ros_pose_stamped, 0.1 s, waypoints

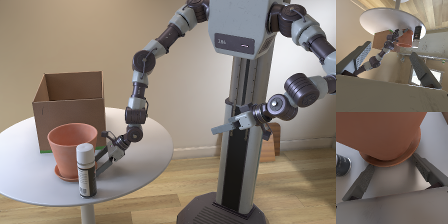R 590 -377 20, 52 -52 -67, -70 -72 1, 103. L 480 148 335, -4 -83 -55, 100 -7 4, 104. Camera 1520 605 905, -75 -50 -42, -56 83 3
right_pose: {position: {x: 0.5903, y: -0.3774, z: 0.0205}, orientation: {x: 0.849, y: -0.342, z: 0.372, w: 0.157}}
right_gripper: {position: 0.1032}
left_pose: {position: {x: 0.4798, y: 0.1481, z: 0.3350}, orientation: {x: 0.651, y: 0.592, z: -0.336, w: 0.335}}
left_gripper: {position: 0.1040}

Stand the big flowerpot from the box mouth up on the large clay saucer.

right_pose: {position: {x: 0.6284, y: -0.4277, z: 0.0215}, orientation: {x: 0.851, y: -0.329, z: 0.381, w: 0.149}}
right_gripper: {position: 0.1029}
left_pose: {position: {x: 0.4797, y: 0.1482, z: 0.3348}, orientation: {x: 0.652, y: 0.592, z: -0.336, w: 0.335}}
